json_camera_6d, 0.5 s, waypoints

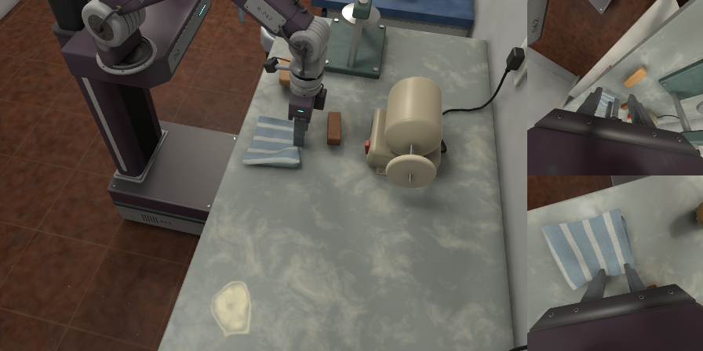R 88 -99 1009, 1 59 81, 24 -78 57, 40. L -20 -389 1037, 17 91 37, 95 -25 18, 56. Camera 772, 0 -59 -81
{"right": {"position": [0.088, -0.099, 1.009], "rotation": [-0.970, -0.191, 0.148, 0.241, -0.783, 0.574], "gripper": 0.040}, "left": {"position": [-0.020, -0.389, 1.037], "rotation": [-0.259, -0.318, 0.912, 0.951, -0.251, 0.182], "gripper": 0.056}}

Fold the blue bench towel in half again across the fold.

{"right": {"position": [0.073, -0.108, 0.984], "rotation": [-0.971, -0.190, 0.146, 0.239, -0.783, 0.575], "gripper": 0.040}, "left": {"position": [-0.020, -0.388, 1.037], "rotation": [-0.259, -0.318, 0.912, 0.951, -0.251, 0.182], "gripper": 0.056}}
